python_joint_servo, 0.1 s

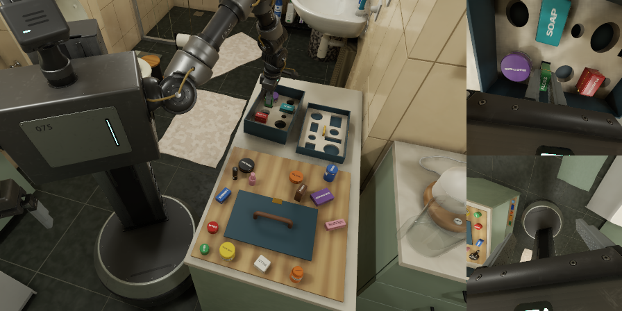R joints 131 19 -85 121 -84 43 -164, 371 -110 330, 0 0 -100, 0 -100 0, 110. L joints 36 138 -133 108 -4 18 -71, -160 649 60, 0 1 -100, 77 -63 -1, 15. Torso joints 643. Camera 741 224 868, -62 18 -77, 28 96 0
right.servo_j([2.294, 0.339, -1.489, 2.109, -1.462, 0.747, -2.871])
right.gripper.move(0.110)
left.servo_j([0.634, 2.412, -2.323, 1.889, -0.068, 0.319, -1.244])
left.gripper.move(0.015)
torso.move(0.643)

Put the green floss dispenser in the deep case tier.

left.servo_j([0.648, 2.401, -2.332, 1.884, -0.067, 0.309, -1.244])
left.gripper.move(0.000)
